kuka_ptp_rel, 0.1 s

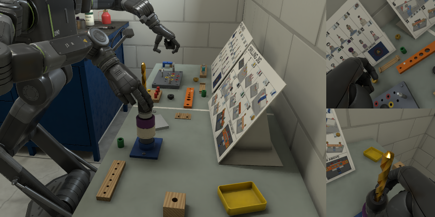R joints 72 64 -84 135 31 -90 135, 432 -255 974, 38 27 -89, 58 -81 0, 42, tips 16 16 125, 24 74 125, 5 73 126, -10 43 56, -22 42 51. L joints 76 71 -81 126 51 -68 62, 432 273 971, 0 -1 -100, -100 0 0, 33, tips 15 -14 108, 16 -80 109, 6 -44 74, -10 -41 66, -22 -40 60. Torso joints 328. Base. Camera 595 -978 1334, -13 88 -46, 99 14 -1

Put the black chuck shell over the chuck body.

R: PTP_REL {A1 0.18, A2 3.48, A3 0.08, A4 -2.33, A5 4.71, A6 11.13, A7 -11.80}
R: GRIP(54.7)
R: SET_thumb({thumb_x -0.4, thumb_y -2.7, thumb_z -0.5})
R: SET_index({index_x 0.0, index_y 2.3, index_z -0.2})
R: SET_middle({middle_x 0.5, middle_y 3.5, middle_z -0.5})
R: SET_ring({ring_x 0.1, ring_y -0.6, ring_z 2.0})
R: SET_little({little_x -0.8, little_y -0.2, little_z 2.4})
L: PTP_REL {A1 -0.01, A2 0.00, A3 -0.01, A4 -0.05, A5 0.02, A6 0.04, A7 -0.03}
L: GRIP(32.8)
